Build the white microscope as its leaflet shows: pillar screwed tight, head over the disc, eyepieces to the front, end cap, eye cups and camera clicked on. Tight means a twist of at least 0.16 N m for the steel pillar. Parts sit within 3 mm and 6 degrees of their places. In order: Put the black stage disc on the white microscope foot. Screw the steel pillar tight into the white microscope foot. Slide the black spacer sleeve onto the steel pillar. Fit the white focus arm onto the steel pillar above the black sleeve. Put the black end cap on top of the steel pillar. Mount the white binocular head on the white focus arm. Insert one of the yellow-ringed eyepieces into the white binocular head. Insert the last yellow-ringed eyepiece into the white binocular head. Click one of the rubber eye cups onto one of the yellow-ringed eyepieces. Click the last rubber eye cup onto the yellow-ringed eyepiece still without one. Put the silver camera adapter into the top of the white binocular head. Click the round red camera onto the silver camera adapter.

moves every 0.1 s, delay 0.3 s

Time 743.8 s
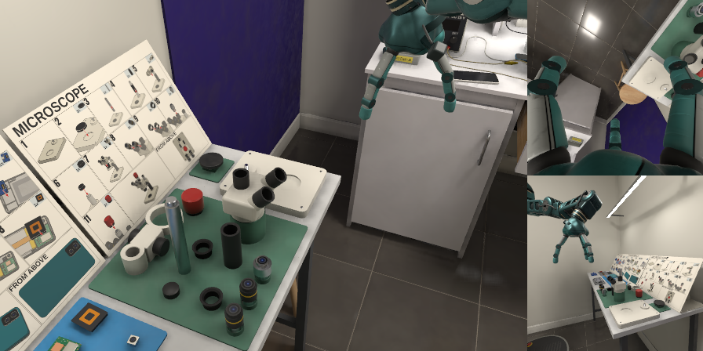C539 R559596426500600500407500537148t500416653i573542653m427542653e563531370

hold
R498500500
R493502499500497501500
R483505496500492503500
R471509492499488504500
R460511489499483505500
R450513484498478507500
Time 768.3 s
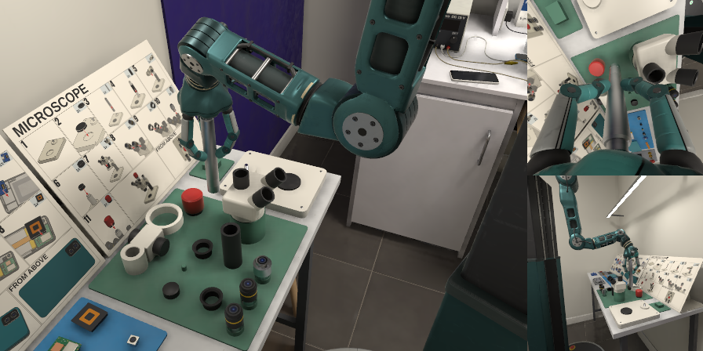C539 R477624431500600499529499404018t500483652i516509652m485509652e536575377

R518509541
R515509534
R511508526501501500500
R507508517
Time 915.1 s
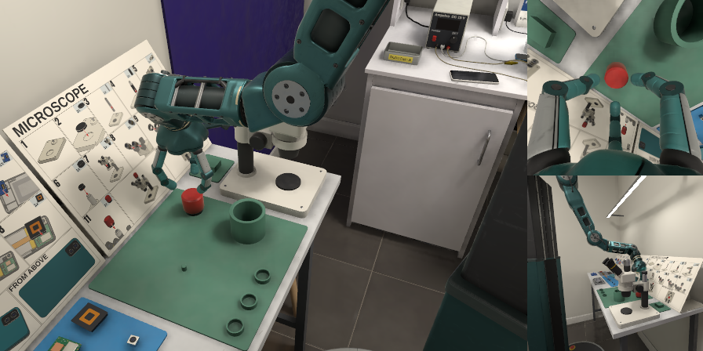C539 R461647431500600500481500402053t500465652i531518653m470517653e514570386

R499520499500500501500
R499516500
R500511500
R500505500
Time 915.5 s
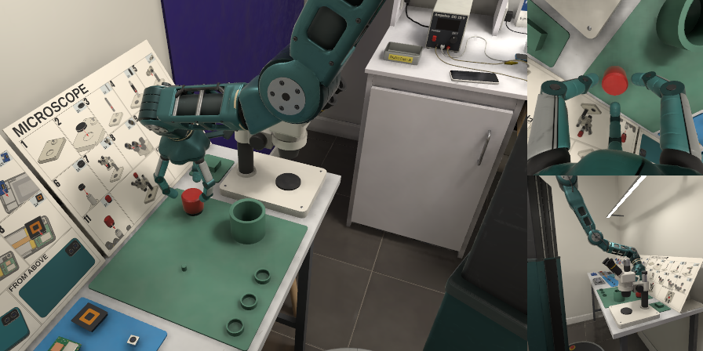C539 R462654431500600500481500402056t500463652i532518653m468518653e511568388

hold
hold
hold
Rt500502500i497498500m503498500
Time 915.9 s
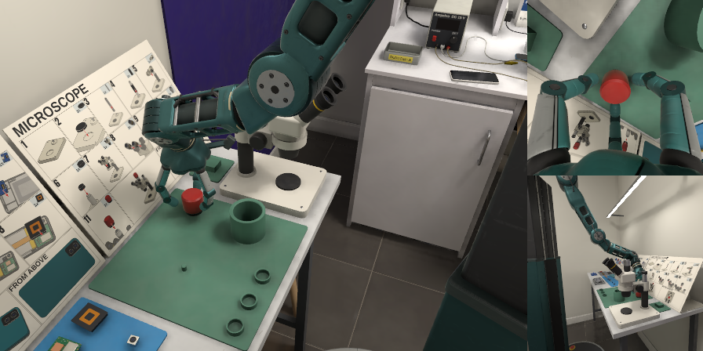C539 R461658431500600500481500402056t500463652i532518653m468518653e510567388

Rt500504500i495497500m505497500
Rt500504500
Rt500504501i495497500m505497500
Rt500504501i495497500m505497500
Rt500505500i495497500m505497500
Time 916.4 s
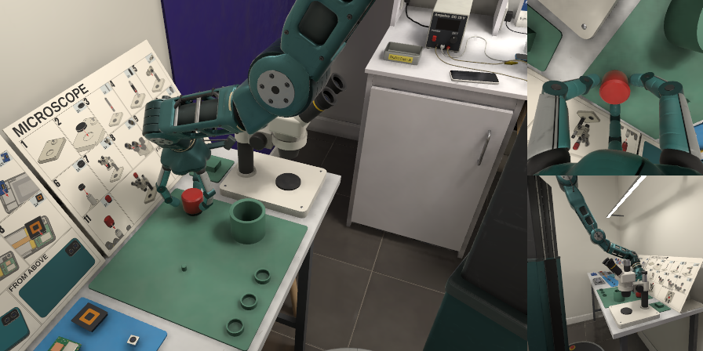C539 R462658431500600500481500402048t500467652i528516653m472516653e510567388

Ri499500500m501500500
Rt500510496i487493494m512493495
Rt500518492i476486487m523487488
Rt500525488i469482481m531482481
Rt500524489m530483482
hold
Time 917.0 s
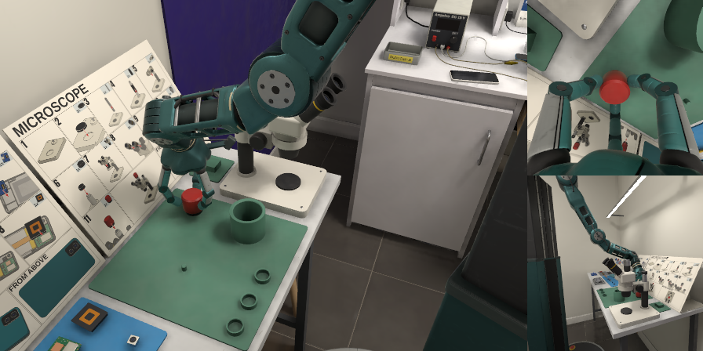C539 R462659431500600500481500402040t500471652i524514652m476514652e510567388

Rt500523490
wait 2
R500492500500499500500
R501482501
R505472502500498500500
R509463503500498500500
